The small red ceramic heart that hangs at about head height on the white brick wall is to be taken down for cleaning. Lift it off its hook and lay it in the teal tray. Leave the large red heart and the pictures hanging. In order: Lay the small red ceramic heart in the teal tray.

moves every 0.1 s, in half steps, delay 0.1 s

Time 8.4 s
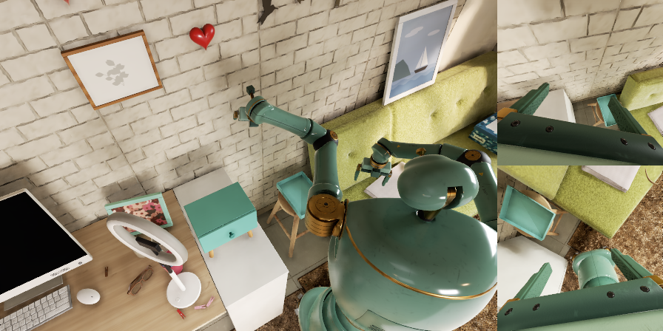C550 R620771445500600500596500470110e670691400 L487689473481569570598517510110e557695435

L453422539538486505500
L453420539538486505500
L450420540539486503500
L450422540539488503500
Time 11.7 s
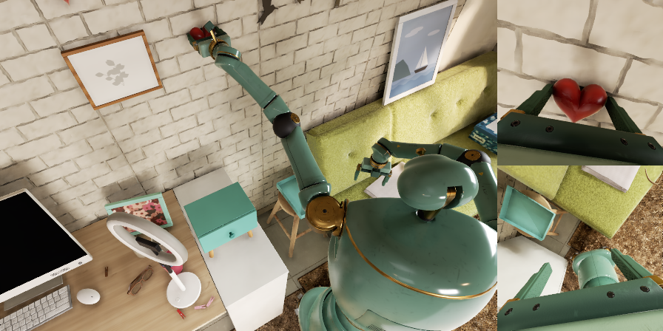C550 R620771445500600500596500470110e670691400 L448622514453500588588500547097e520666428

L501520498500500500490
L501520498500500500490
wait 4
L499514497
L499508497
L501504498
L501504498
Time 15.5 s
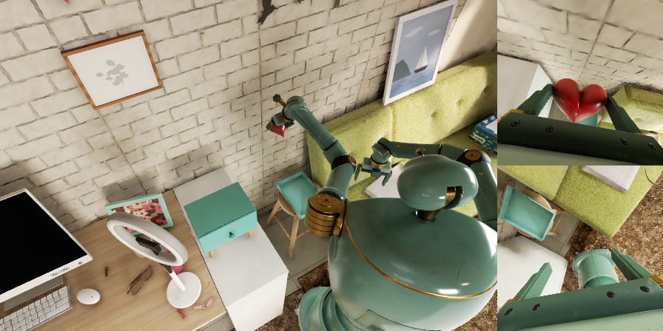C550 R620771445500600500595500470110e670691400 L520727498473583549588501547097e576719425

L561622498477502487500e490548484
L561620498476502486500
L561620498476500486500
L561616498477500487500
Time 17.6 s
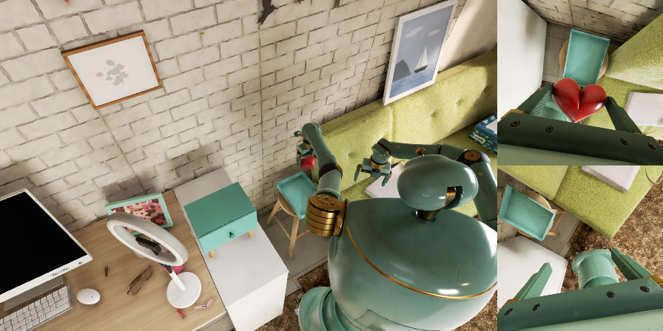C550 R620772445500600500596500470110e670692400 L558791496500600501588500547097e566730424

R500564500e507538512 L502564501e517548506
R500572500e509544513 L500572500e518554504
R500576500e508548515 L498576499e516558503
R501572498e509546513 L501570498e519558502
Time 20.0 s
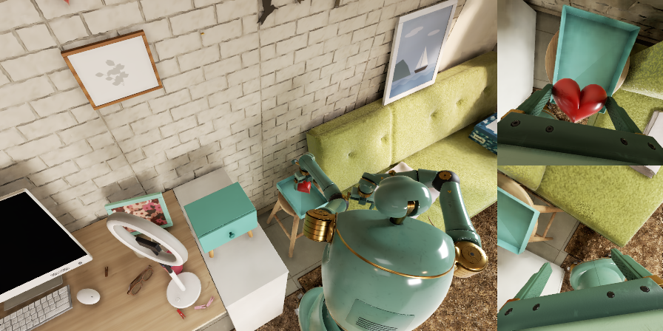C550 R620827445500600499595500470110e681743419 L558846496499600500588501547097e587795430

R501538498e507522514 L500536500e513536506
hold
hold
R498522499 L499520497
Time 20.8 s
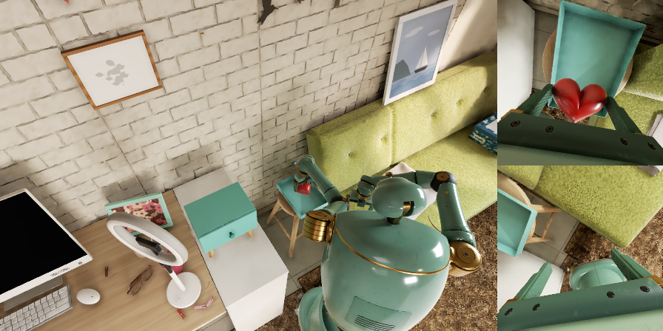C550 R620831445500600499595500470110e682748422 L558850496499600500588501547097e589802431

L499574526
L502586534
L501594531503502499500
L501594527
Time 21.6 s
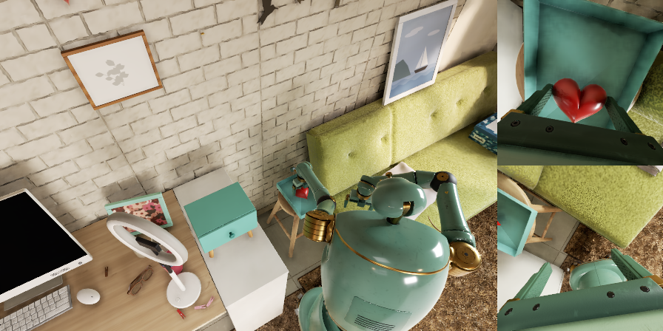C550 R620831445500600499596500470110e682748422 L559874505500600500589500546097e575806437

L500548500
L500542500
L500532500
hold
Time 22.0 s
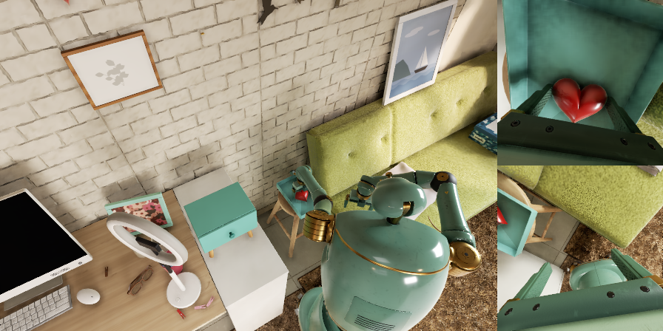C550 R620831445500600499596500470110e682748422 L559881505500600500589500546097e571806438

hold
L501526498500500500514
hold
hold
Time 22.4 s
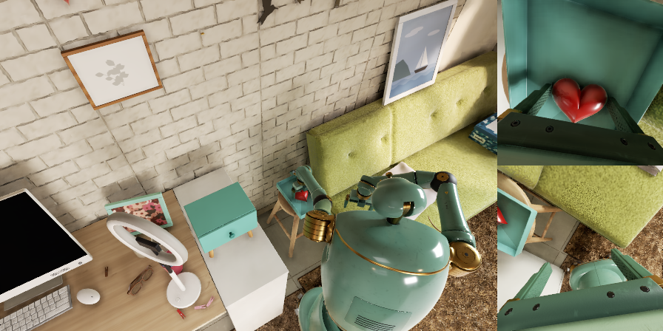C550 R620831445500600499596500470110e682748422 L559881505500600500589500546110e571806438

hold
L500512500
L500500500
L500480500
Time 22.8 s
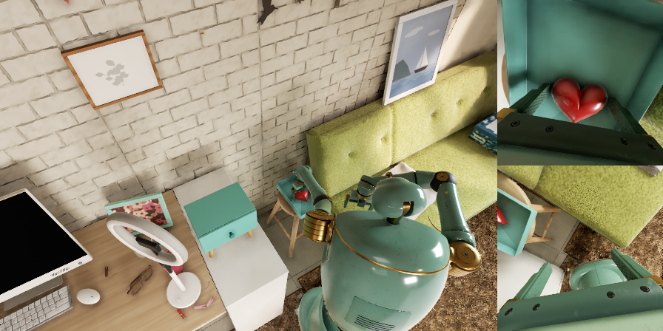C550 R620831445500600499596500470110e682748422 L559881505500600500589500546110e571806438

L498462499
L498448499
L498438499500500500500
L501436498
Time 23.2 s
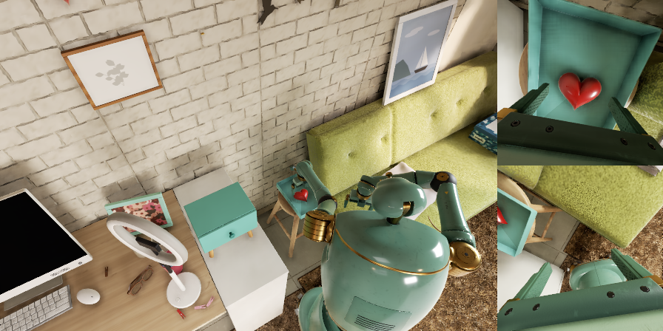C550 R620831445500600499596500470110e682748422 L559868505500600501589500546110e577805436

L501444498
L500460500
L500480500
L500498500
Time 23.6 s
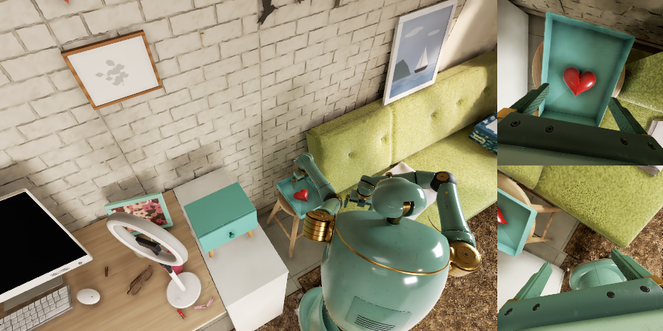C550 R620831445500600499596500470110e682748422 L559853505500600501589499546110e582802436

hold
L498518499
hold
hold
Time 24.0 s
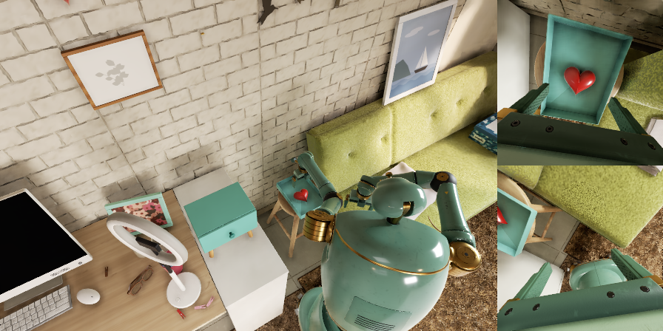C550 R620831445500600499596500470110e682748422 L559852505500600500589500546110e582801437

hold
hold
hold
hold
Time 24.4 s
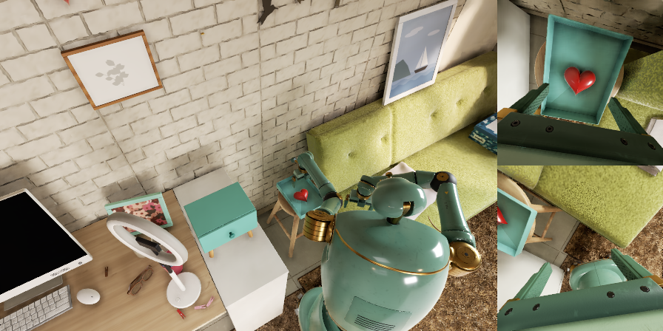C550 R620831445500600499596500470110e682748422 L559852505500600500589500546110e582801437

hold
hold
hold
hold
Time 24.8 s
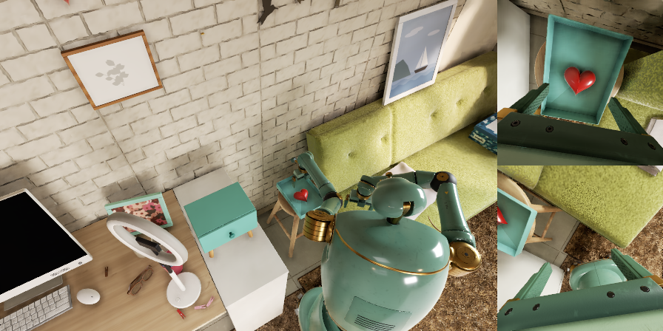C550 R620831445500600499596500470110e682748422 L559852505500600500589500546110e582801437

done
